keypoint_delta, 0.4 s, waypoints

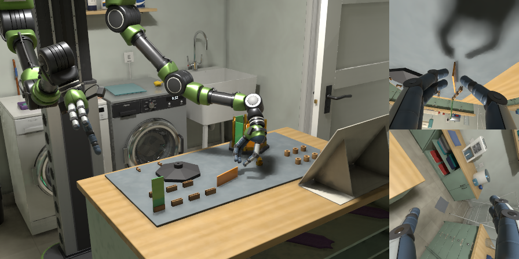R -276 359 1006, 40 59 -70, -6 -74 -67, 126, tips 0 -75 146, 12 74 147, -12 74 147. L 176 649 1513, -46 84 -30, 62 6 -78, 22, tips 0 20 145, 12 -19 146, -12 -19 147. Base. Camera 1573, -1 32 95, 100 2 0

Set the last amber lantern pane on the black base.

R500500500i500500500m500500500 L475542489500495490495493486t500500500i500500500m500500500 B500500500
